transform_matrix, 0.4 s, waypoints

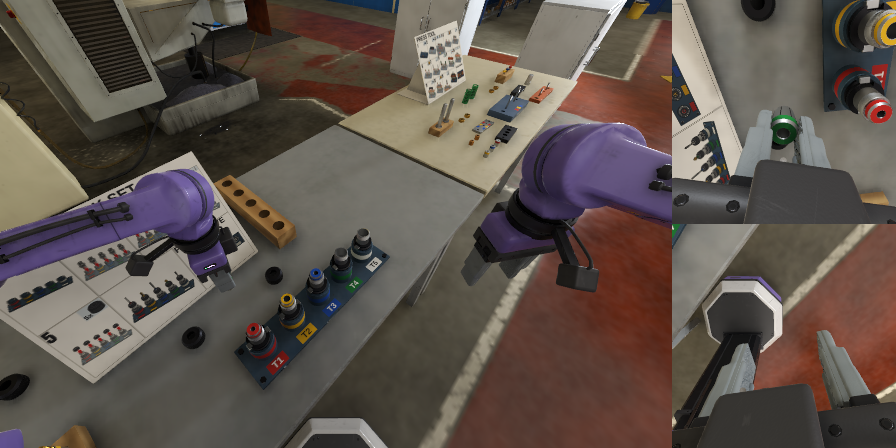R 355 -247 1104, 1 0 -100, 19 -98 0, 59. L 393 218 1016, 0 0 -100, -87 -49 0, 23. Base. Head 0 49. Camera 127 1 1477, 66 0 -75, 0 -100 0
right matrix: 0.981 0.192 0.007 0.355 0.192 -0.981 -0.001 -0.247 0.007 0.003 -1.000 1.104; gripper: 0.059
left matrix: 0.491 -0.871 -0.004 0.393 -0.871 -0.491 0.000 0.218 -0.002 0.004 -1.000 1.016; gripper: 0.023
base: 0.000 0.000 0.000
head: -0.001 0.849

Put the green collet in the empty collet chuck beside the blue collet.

right matrix: 0.981 0.193 0.006 0.355 0.193 -0.981 0.000 -0.248 0.006 0.001 -1.000 1.103
left matrix: 0.857 -0.515 0.000 0.477 -0.515 -0.857 0.003 0.065 -0.002 -0.002 -1.000 1.025; gripper: 0.000
